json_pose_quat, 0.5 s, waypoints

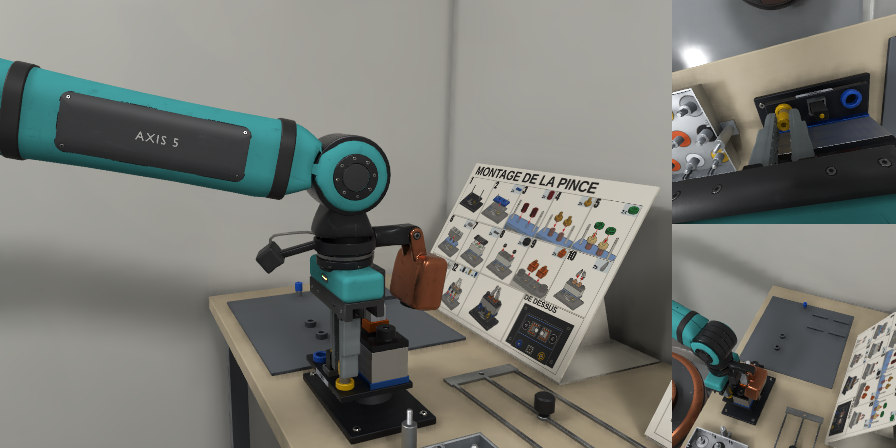R 546 -149 79, 0 0 -100, 17 98 0, 13. Camera 221 -653 364, 52 83 -19, 85 -53 -1
{"arm": {"position": [0.546, -0.149, 0.079], "rotation": [0.000, -0.087, -0.996, -0.001], "gripper": 0.013}}

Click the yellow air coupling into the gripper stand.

{"arm": {"position": [0.546, -0.149, 0.075], "rotation": [0.001, -0.087, -0.996, -0.001], "gripper": 0.000}}
